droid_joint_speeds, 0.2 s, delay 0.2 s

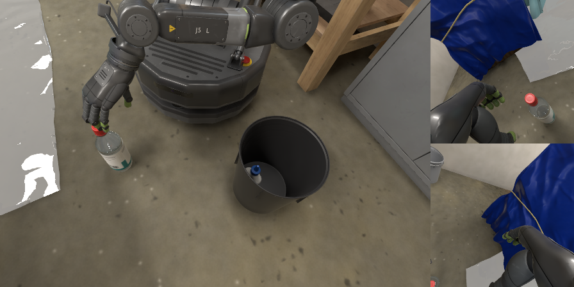R joints 87 53 -54 132 -134 94 -117, 555 -198 618, 0 0 -100, 100 0 0, 96, tips 15 -12 123, 21 106 124, 4 106 125, -13 107 122, -28 104 102. L joints 40 11 -56 102 -3 -66 31, 471 -46 338, 0 0 -100, -87 49 0, 58, tips 15 -10 124, 21 -83 125, 4 -83 125, -12 -84 122, -28 -86 109. Torso joints 6. Camera 720 256 807, -48 -9 -87, -33 94 8

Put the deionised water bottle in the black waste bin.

[0.00, 0.00, 0.00, 0.00, 0.00, 0.00, 0.00, 0.00, 0.000, 0.000, 0.000, 0.000, 0.000, 0.000, 0.000, 0.000, 0.000, 0.000, 0.000, 0.000, 0.000, 0.000, 0.000, 0.05, -0.29, -0.05, -0.46, -0.15, 0.19, 0.07, 0.39, 0.000, 0.000, 0.000, 0.000, 0.000, 0.000, 0.000, 0.000, 0.000, 0.000, 0.000, 0.000, 0.000, 0.000, 0.000, 0.000]
